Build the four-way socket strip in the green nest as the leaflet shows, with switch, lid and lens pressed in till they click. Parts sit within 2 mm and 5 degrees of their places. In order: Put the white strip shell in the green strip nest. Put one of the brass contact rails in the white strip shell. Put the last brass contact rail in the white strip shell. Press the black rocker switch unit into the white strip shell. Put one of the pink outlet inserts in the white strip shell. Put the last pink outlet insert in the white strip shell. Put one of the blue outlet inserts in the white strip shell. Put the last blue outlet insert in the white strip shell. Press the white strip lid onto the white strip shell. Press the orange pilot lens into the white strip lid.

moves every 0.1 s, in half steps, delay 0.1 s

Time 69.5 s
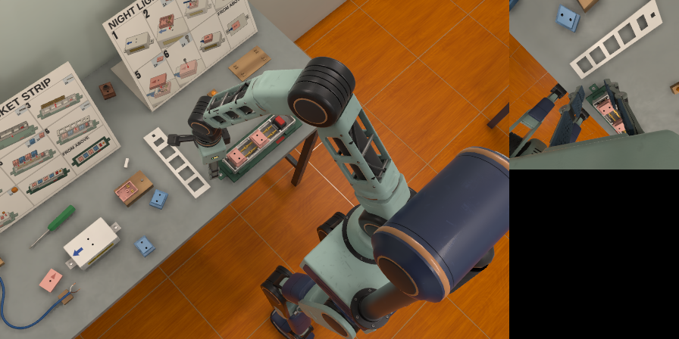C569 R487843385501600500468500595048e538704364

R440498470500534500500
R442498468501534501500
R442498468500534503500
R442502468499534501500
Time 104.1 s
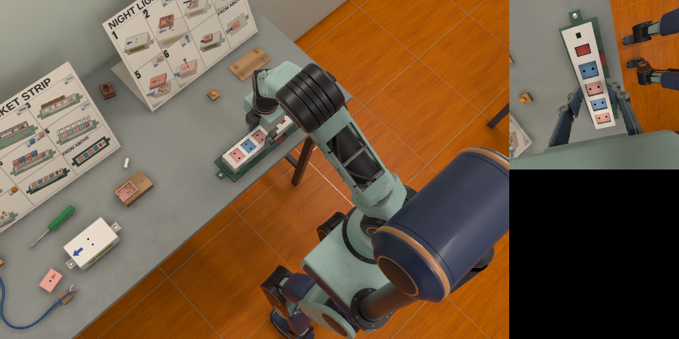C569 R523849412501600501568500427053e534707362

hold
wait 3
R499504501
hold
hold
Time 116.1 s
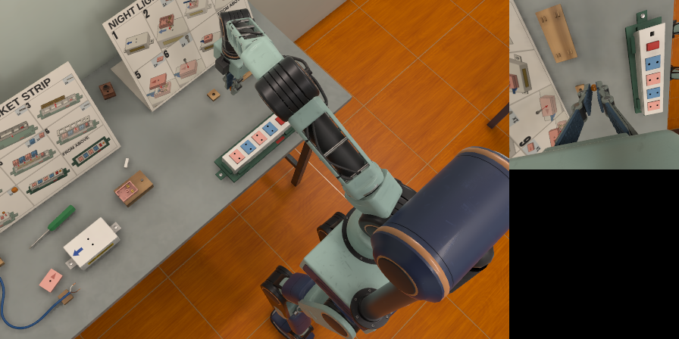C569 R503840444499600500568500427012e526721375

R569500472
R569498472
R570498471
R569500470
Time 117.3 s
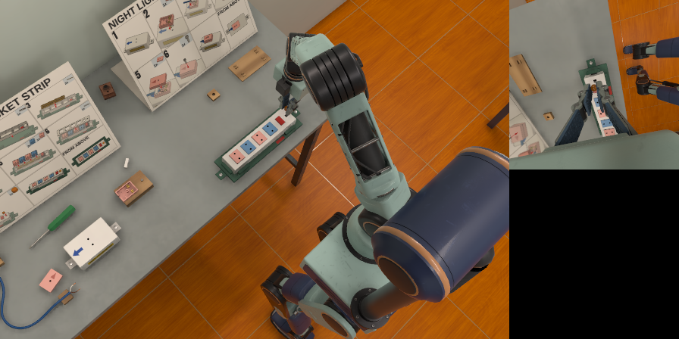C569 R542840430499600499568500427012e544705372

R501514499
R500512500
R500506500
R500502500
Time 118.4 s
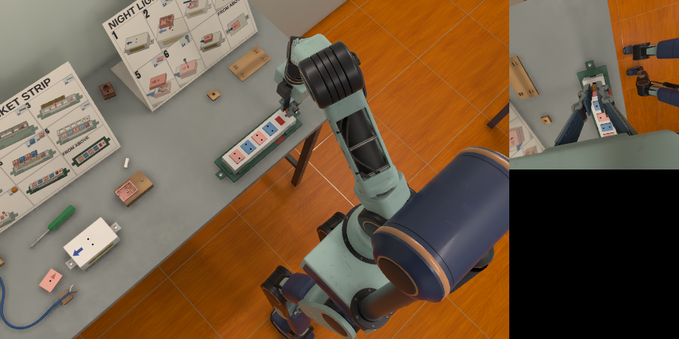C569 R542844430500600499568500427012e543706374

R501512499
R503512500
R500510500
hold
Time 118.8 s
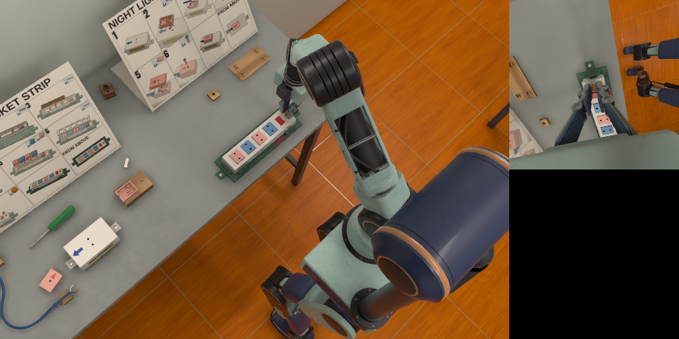C569 R542846430500600499568500427012e543707375

R500502500
R500502500
hold
hold
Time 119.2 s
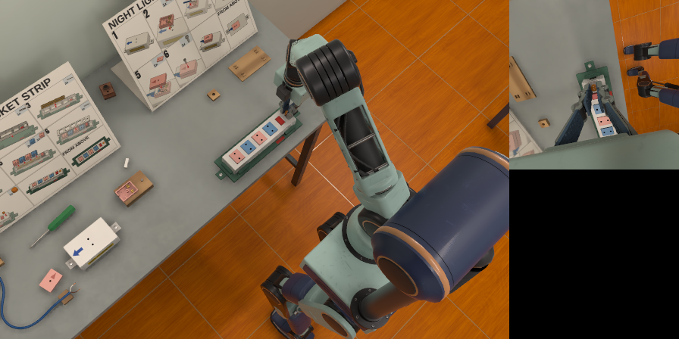C569 R542847430500600499568500427012e542708376

hold
hold
R497500500
hold
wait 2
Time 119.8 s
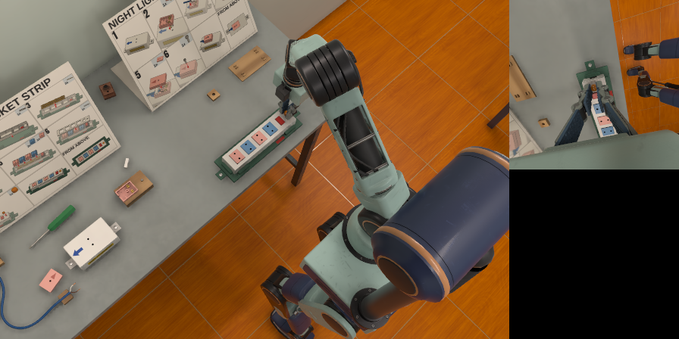C569 R542847430500600499568500427012e542708376

R501500499
R501502499
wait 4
R501502499
R501504499
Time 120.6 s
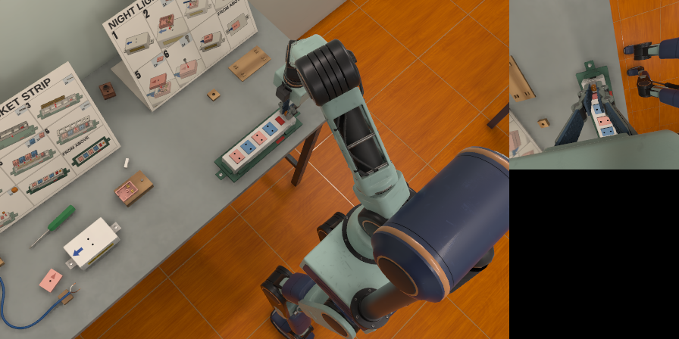C569 R542848430500600499568500427012e542708376

R501504499
R500504500
hold
hold
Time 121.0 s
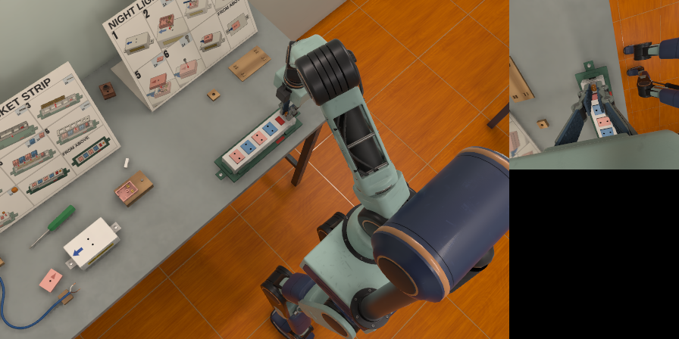C569 R542848429500600499568500427012e542708376

hold
R500502500
R500504500
hold
R501504501
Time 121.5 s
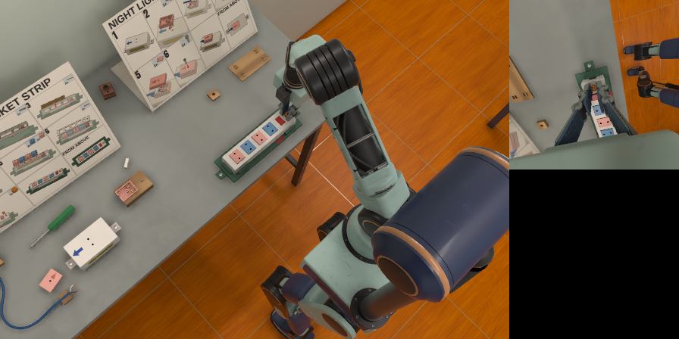C569 R542849429500600499568500427012e542709377

hold
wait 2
R500504500
R500506500
R500508500
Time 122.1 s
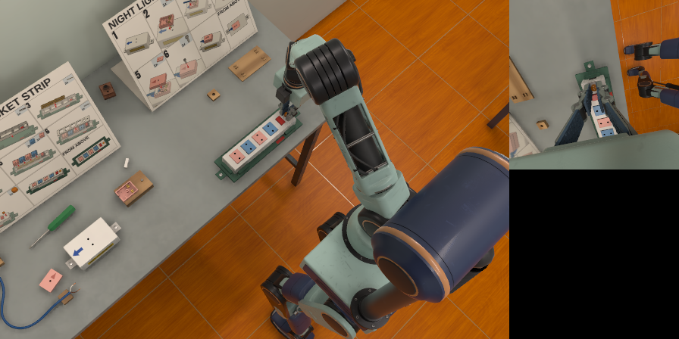C569 R542849430500600500568500427012e542709377

R500510500
R500512500
R500514500
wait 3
R500512500
R500510500
R500506500
R500504500
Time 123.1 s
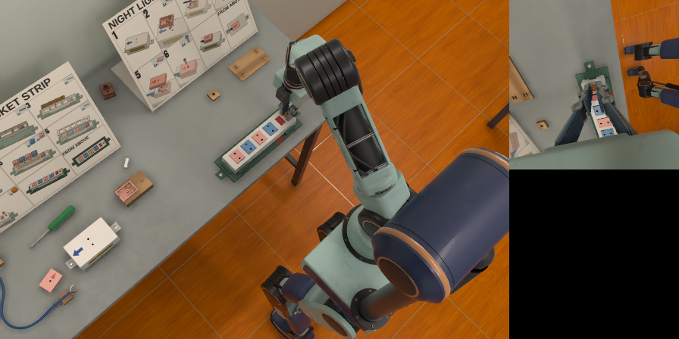C569 R542849430500600500568500427012e542709377

R500500500
hold
R500498500
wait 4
R499498501
R500496500
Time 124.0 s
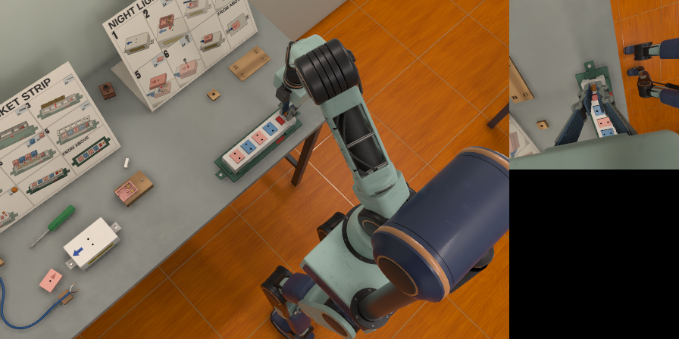C569 R542849430500600499568500427012e542709377

R500496500
hold
R500498500
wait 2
R500500500
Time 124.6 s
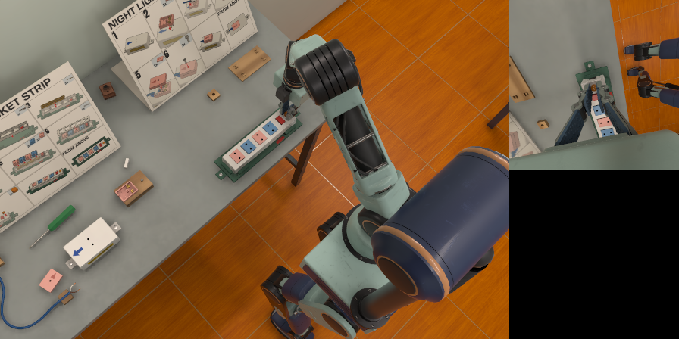C569 R542848430500600500568500427012e542708376

R500502500
R500504500
R500506500
hold
R500504500
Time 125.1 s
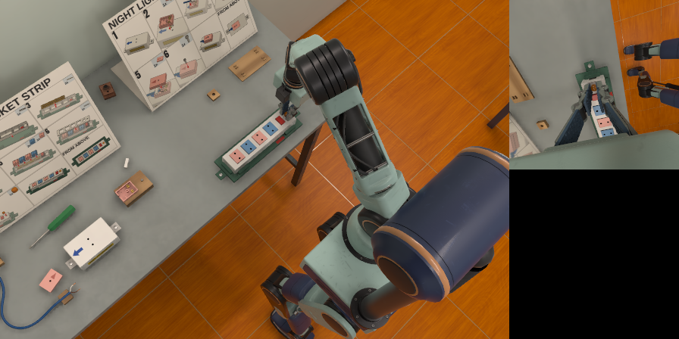C569 R542849430500600499568500427012e542709377

hold
hold
R500504500500500500518
hold
hold
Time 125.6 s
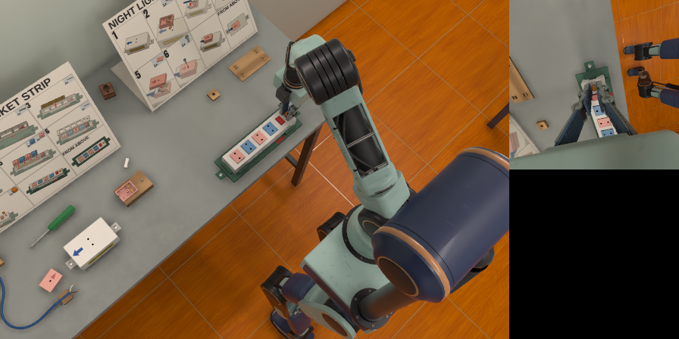C569 R542849430500600500568500427015e542709377

hold
hold
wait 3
R500498500
R500492500
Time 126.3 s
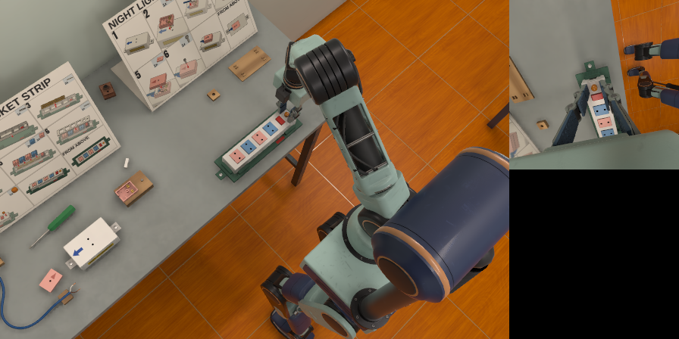C569 R542849430500600500568500427029e542709377

R500482497
R500472497
R503462497
R507458493500500500530
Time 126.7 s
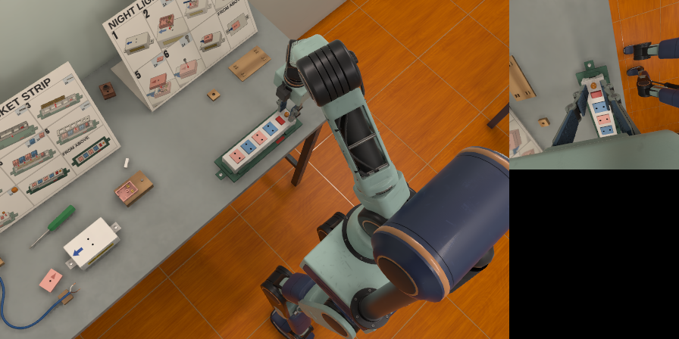C569 R542846429500600500568500427030e543707375

R514458477
R521462462
R528468452
R533474446
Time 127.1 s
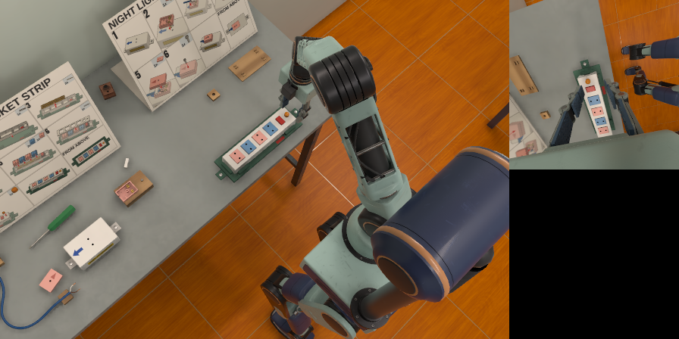C569 R545837425499600500568500427056e548700367

R535478442
R535478442
R533478440499500499500
R532478439
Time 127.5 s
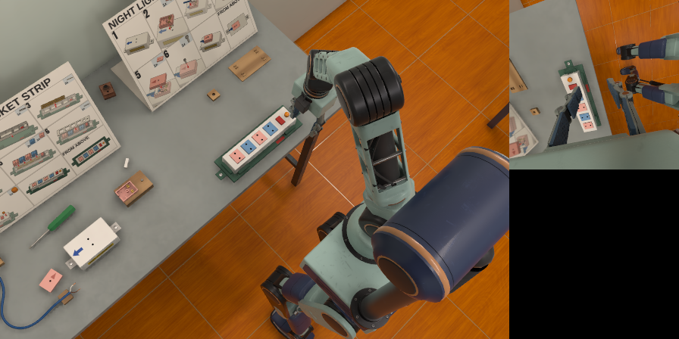C569 R552831413499600500568501427060e557692357

R529480445
R525484454
R519488466
R515490473
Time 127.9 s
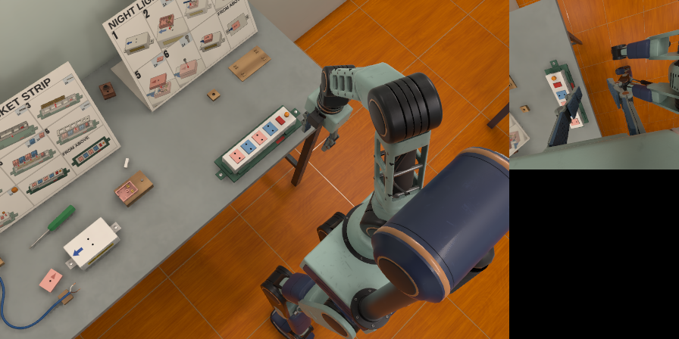C569 R559827401499600500568501427060e568687348

R511494480
R508498489
hold
hold
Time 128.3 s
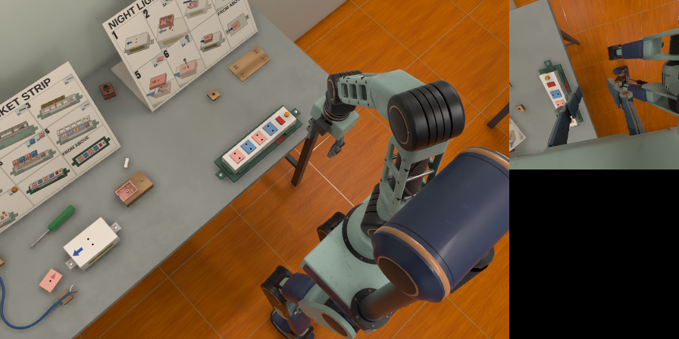C569 R562825396500600500568500427060e574685344

hold
hold
hold
hold
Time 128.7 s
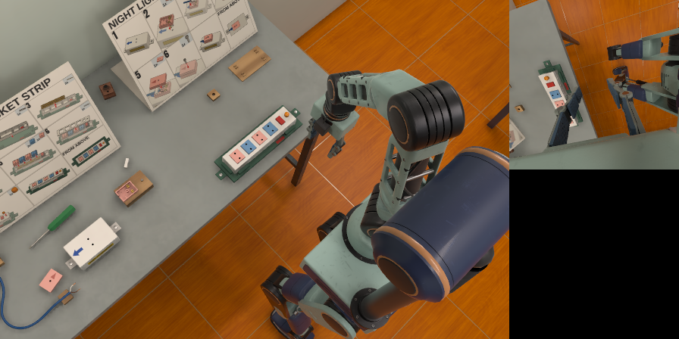C569 R562825396500600500568500427060e574685344

hold
hold
hold
hold
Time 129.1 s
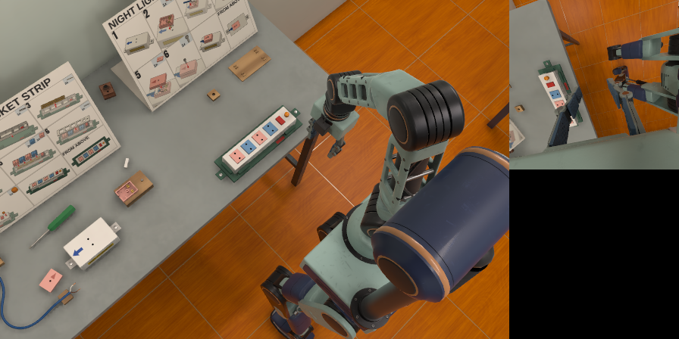C569 R562825396500600500568500427060e574685344

hold
hold
hold
hold
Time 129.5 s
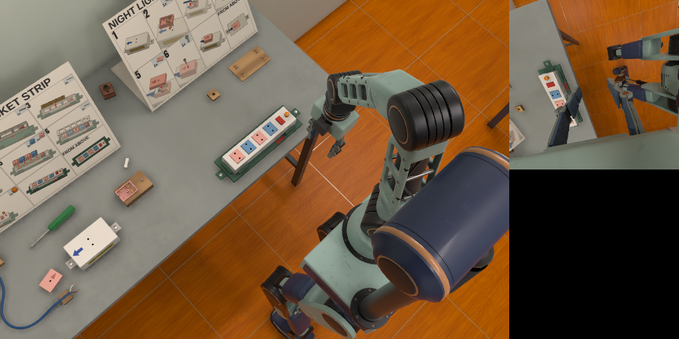C569 R562825396500600500568500427060e574685344

done
